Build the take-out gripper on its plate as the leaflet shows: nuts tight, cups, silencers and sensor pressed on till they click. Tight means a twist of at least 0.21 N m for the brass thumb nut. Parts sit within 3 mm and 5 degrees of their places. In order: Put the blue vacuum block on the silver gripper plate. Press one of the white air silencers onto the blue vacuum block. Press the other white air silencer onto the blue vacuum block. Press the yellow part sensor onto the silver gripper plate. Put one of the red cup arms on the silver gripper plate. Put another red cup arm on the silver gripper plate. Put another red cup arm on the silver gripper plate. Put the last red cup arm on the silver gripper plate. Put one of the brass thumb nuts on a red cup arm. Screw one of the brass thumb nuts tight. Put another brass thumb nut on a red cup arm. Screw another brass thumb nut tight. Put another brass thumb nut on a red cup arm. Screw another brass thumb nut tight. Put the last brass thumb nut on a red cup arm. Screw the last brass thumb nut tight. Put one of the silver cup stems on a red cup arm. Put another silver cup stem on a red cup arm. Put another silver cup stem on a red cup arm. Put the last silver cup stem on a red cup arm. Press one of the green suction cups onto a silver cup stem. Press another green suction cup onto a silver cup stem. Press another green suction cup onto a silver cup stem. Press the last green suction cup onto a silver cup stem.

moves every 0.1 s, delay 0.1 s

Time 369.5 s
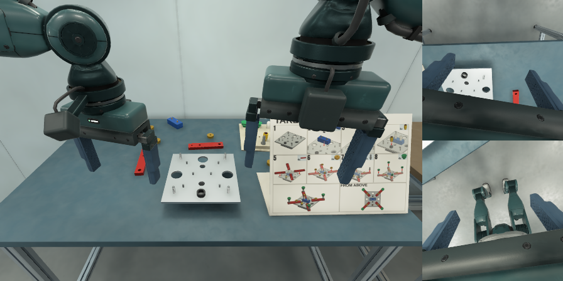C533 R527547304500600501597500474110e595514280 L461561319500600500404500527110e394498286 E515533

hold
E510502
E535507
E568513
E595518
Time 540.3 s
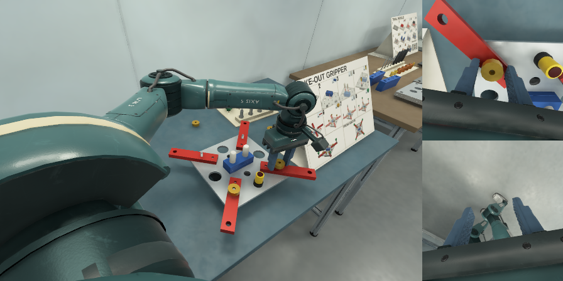C540 R621591195501600500495500400061e587540127 L548610354500600500415500447041e473552353 E550540

L500499500500445500500
L500499500500446500500
L500500500500446500500
L500500500501445500500
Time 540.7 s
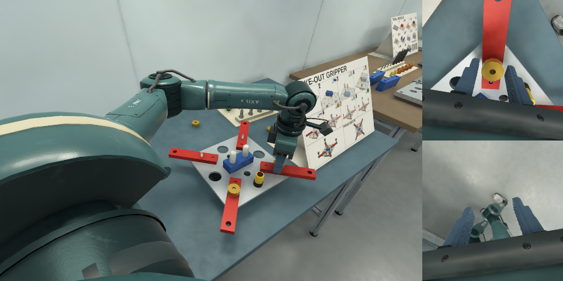C540 R621591195501600500495500400061e587540127 L548610354500600500483500401041e473553353 E550540

L500500500500446501500
L500499500500446500500
L500500500500446500500
L500500500500446500500
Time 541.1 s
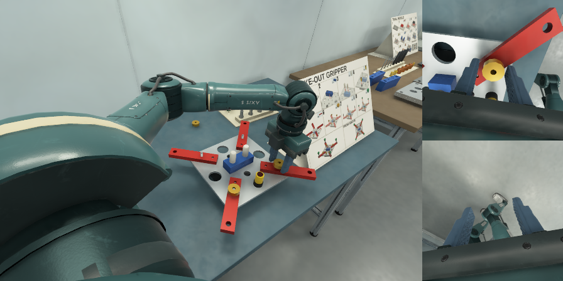C540 R621591195501600500495500400061e587540127 L549609354500600500562500421041e473555353 E550540

L500499500500446500500e500500500
L500499500500446500500
L500500500501445500500
L500501500500445501500
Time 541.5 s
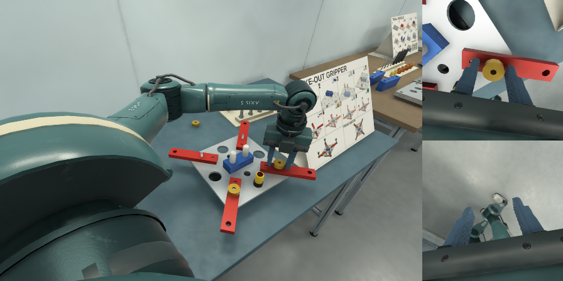C540 R621591195501600500495500400061e587540127 L548609355500600500600500492041e473555352 E550540

L500500500500445500500
L500500500500446500500
L500500500500446500500
L500500500500454500460
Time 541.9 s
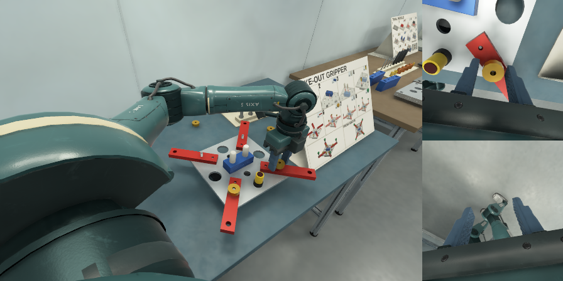C540 R621591195501600500495500400061e587540127 L548609355499600500573501569041e473557352 E550540

L500500500500475500500
hold
hold
L500500500500509500500
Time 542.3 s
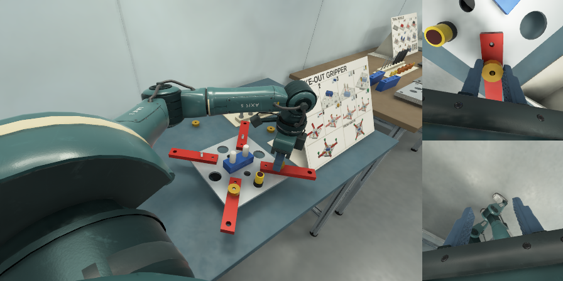C540 R621591195501600500495500400061e587540127 L548609355500600500547500588029e473558352 E550540

L501500500500530500500
L501500500500548500500
L500500499500554500500e500492502
L500500499500554500500
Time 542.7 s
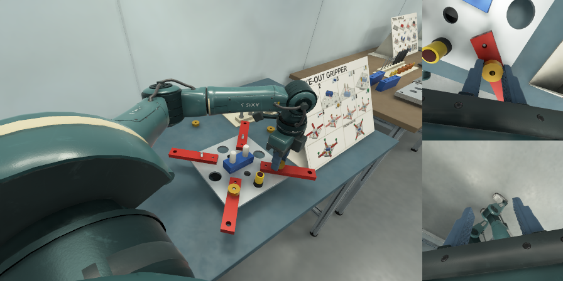C540 R621591195501600500495500400061e587540127 L548609355499600500578500562029e473557352 E550540

L500500499500555500500
L499500499500555500500
L499500498500555500500
L499500498500555500500
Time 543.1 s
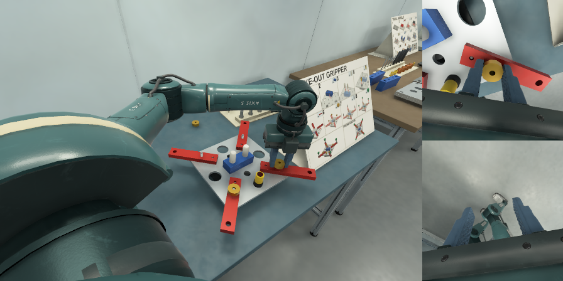C540 R621591195501600500495500400061e587540127 L549609355500600501596500473029e473554352 E550540

L498500498500555500500
L498500499500555501500
L498500499500555501500
L498500499500555501500
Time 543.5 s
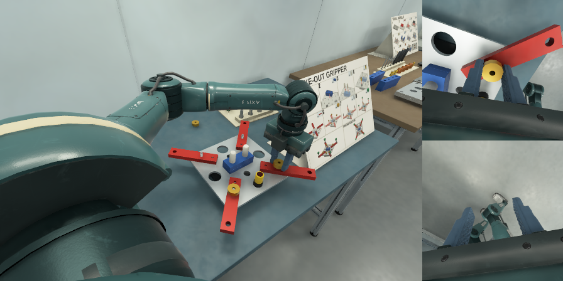C540 R621591195501600500495500400061e587540127 L549609354500600501545501411029e473553353 E550540

L497500499500555501500
L497500500500555501500
L497500500500554501500
L498500501500554501500
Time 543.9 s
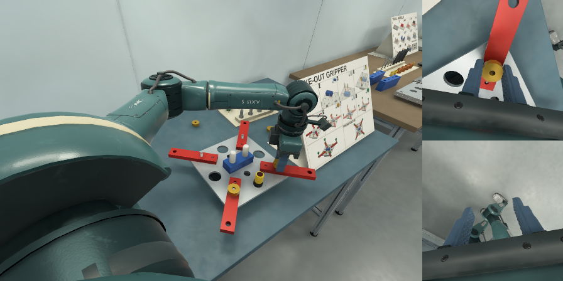C540 R621591195501600500495500400061e587540127 L549609354501600500463501407029e473553353 E550540

L497500501500555501500
L497500501500555500500
L498500501500554501500e499494501
L498500501500554501500
